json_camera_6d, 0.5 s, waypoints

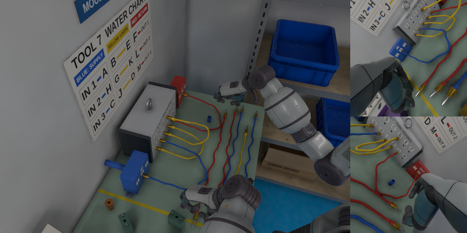R 258 -67 1274, 8 48 88, -94 -25 22, 12, tips 24 35 133, 26 81 135, 9 54 93. L 68 339 903, -15 81 56, 82 42 -38, 12, tips 24 -35 133, 26 -81 136, 9 -54 93. Base. Camera 961, 0 -68 -73
{"right": {"position": [0.258, -0.067, 1.274], "rotation": [-0.318, 0.844, -0.432, -0.945, -0.245, 0.217], "gripper": 0.012, "thumb": [0.024, 0.035, 0.133], "index": [0.026, 0.081, 0.135], "middle": [0.009, 0.054, 0.093]}, "left": {"position": [0.068, 0.339, 0.903], "rotation": [0.546, -0.406, 0.732, 0.824, 0.416, -0.384], "gripper": 0.012, "thumb": [0.024, -0.035, 0.133], "index": [0.026, -0.081, 0.136], "middle": [0.009, -0.054, 0.093]}, "base": [0.000, 0.000, 0.000]}

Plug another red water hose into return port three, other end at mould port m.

{"right": {"position": [0.257, -0.050, 1.287], "rotation": [-0.325, 0.794, -0.515, -0.944, -0.242, 0.222], "gripper": 0.010, "thumb": [0.024, 0.037, 0.133], "index": [0.026, 0.079, 0.135], "middle": [0.009, 0.054, 0.092]}, "left": {"position": [0.071, 0.349, 0.924], "rotation": [0.559, -0.485, 0.673, 0.824, 0.414, -0.386], "gripper": 0.013, "thumb": [0.024, -0.035, 0.133], "index": [0.026, -0.082, 0.136], "middle": [0.009, -0.054, 0.093]}, "base": [0.000, 0.000, 0.000]}
